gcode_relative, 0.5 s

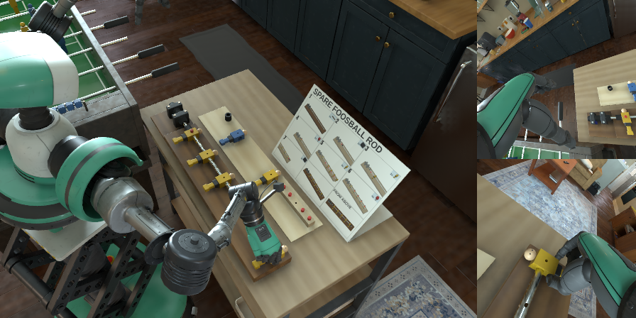R 266 -545 836, 1 -4 -100, -37 -93 3, 15, tips 15 26 124, 15 67 125, 7 45 63, -10 43 56, -22 42 51. L 509 64 1270, 0 0 -100, -100 0 0, 96, tips 15 12 123, 21 -106 124, 4 -106 125, -13 -107 122, -28 -104 102. Base. Camera -204 -790 1890, 51 39 -77, 60 -80 0

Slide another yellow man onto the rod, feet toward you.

T1 G91 G1 X3.5 Y8.7 Z0.0 A0.0 B0.0 C0.0 S0.1
